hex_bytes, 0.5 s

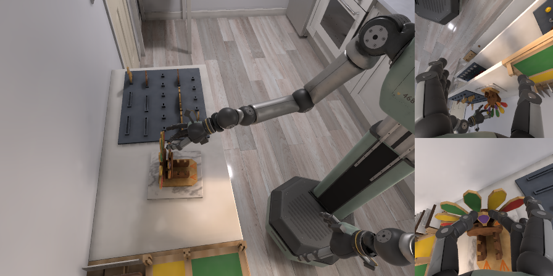R -107 780 532, -88 43 -19, -2 37 93, 17, tips 0 -20 145, 23 78 145, 0 15 146, -23 78 145. L 357 770 192, -31 91 30, -69 0 -72, 126, tips 0 76 145, 23 -74 147, 0 -74 147, -23 -74 147. Base. Camera 954, 3 81 58, 100 -4 0

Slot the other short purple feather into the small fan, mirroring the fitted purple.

79D80782C800800800FAE800800800800800800800800800800800800800800800800800800000800800800800800800800800800800800800800800800
